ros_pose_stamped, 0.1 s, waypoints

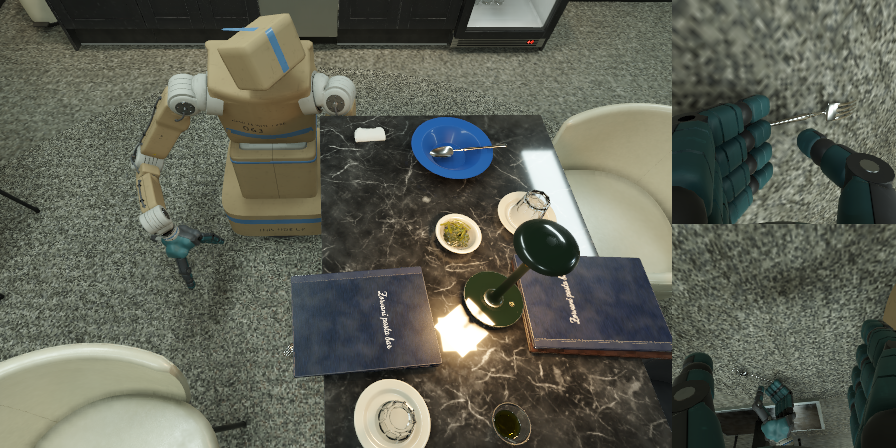R 499 -270 282, 9 29 -95, -97 25 -1, 156, tips 0 -96 181, 43 93 184, 14 93 184, -14 93 184, -43 93 184. L 673 133 54, 32 -32 -89, 65 -62 45, 28, tips 0 29 181, 43 -25 183, 14 -25 183, -14 -25 183, -43 -25 183. Camera 1158 179 1630, -51 4 -86, 3 100 2
right_pose: {position: {x: 0.4988, y: -0.2700, z: 0.2822}, orientation: {x: -0.604, y: 0.782, z: 0.090, w: 0.127}}
right_gripper: {position: 0.1564}
right_thumb: {thumb_x: 0.0000, thumb_y: -0.0959, thumb_z: 0.1806}
right_index: {index_x: 0.0427, index_y: 0.0929, index_z: 0.1836}
right_middle: {middle_x: 0.0142, middle_y: 0.0929, middle_z: 0.1836}
right_ring: {ring_x: -0.0142, ring_y: 0.0929, ring_z: 0.1836}
right_little: {little_x: -0.0427, little_y: 0.0929, little_z: 0.1836}
left_pose: {position: {x: 0.6728, y: 0.1329, z: 0.0536}, orientation: {x: 0.895, y: 0.382, z: 0.085, w: 0.213}}
left_gripper: {position: 0.0283}
left_thumb: {thumb_x: 0.0000, thumb_y: 0.0286, thumb_z: 0.1805}
left_index: {index_x: 0.0427, index_y: -0.0255, index_z: 0.1833}
left_middle: {middle_x: 0.0142, middle_y: -0.0255, middle_z: 0.1833}
left_ring: {ring_x: -0.0142, ring_y: -0.0255, ring_z: 0.1833}
left_little: {little_x: -0.0427, little_y: -0.0255, little_z: 0.1833}

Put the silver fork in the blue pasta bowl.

right_pose: {position: {x: 0.4981, y: -0.2702, z: 0.2824}, orientation: {x: -0.604, y: 0.781, z: 0.091, w: 0.128}}
right_thumb: {thumb_x: 0.0000, thumb_y: -0.0958, thumb_z: 0.1806}
right_index: {index_x: 0.0427, index_y: 0.0928, index_z: 0.1837}
right_middle: {middle_x: 0.0142, middle_y: 0.0928, middle_z: 0.1837}
right_ring: {ring_x: -0.0142, ring_y: 0.0928, ring_z: 0.1837}
right_little: {little_x: -0.0427, little_y: 0.0928, little_z: 0.1837}
left_pose: {position: {x: 0.6757, y: 0.1343, z: 0.0478}, orientation: {x: 0.899, y: 0.376, z: 0.085, w: 0.209}}
left_gripper: {position: 0.0294}
left_thumb: {thumb_x: 0.0000, thumb_y: 0.0285, thumb_z: 0.1806}
left_index: {index_x: 0.0427, index_y: -0.0265, index_z: 0.1843}
left_middle: {middle_x: 0.0142, middle_y: -0.0248, middle_z: 0.1833}
left_ring: {ring_x: -0.0142, ring_y: -0.0245, ring_z: 0.1833}
left_little: {little_x: -0.0427, little_y: -0.0245, little_z: 0.1833}
